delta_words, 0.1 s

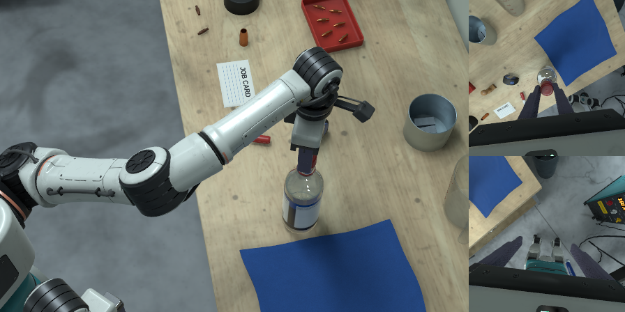R -229 1164 310, 0 100 0, -56 0 -83, 128. L 113 1234 712, 0 100 0, -24 0 -97, 34. Camera 2396, -1 87 50, 100 2 0

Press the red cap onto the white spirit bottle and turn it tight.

L down 6 close 10
